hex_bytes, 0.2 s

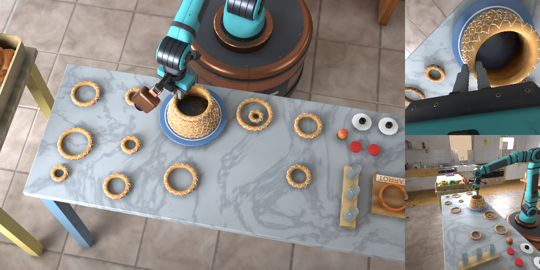R -89 1510 876, 0 100 0, 83 0 -56, 16. Camera 1620, -1 90 43, 100 1 0

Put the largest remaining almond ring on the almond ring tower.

801807811800800800E84
